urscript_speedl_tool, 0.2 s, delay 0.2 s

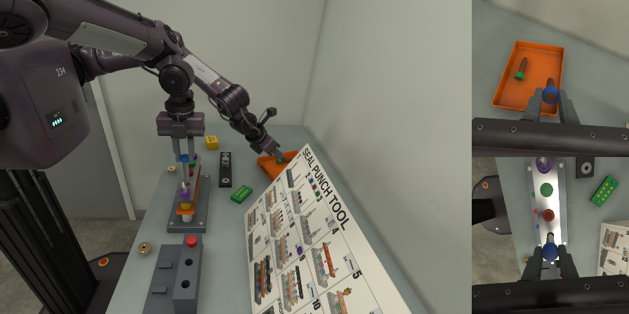R -126 340 537, 0 100 0, 100 0 3, 24. L 163 432 720, 64 71 31, 44 0 -90, 24. Base. Camera 1401, 2 53 85, 100 -3 0

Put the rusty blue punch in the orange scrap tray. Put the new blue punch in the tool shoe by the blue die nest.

speedl(in_tool([0.000, -0.002, -0.001, 0.00, 0.00, 0.00]), a=5) # right
rq_move(255) # right
speedl(in_tool([0.029, -0.020, 0.111, -0.11, 0.25, 0.08]), a=5) # left
rq_move(255) # left
set_base([0.000, 0.000, 0.00])
